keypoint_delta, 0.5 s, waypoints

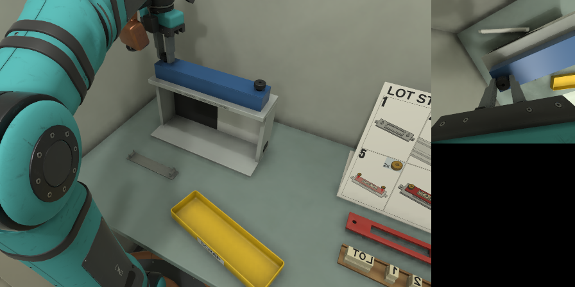R -126 379 727, 0 100 0, 77 0 -64, 27. Camera 627, 1 69 72, 100 -2 0

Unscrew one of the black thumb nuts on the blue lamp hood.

R500500500488500508513500490
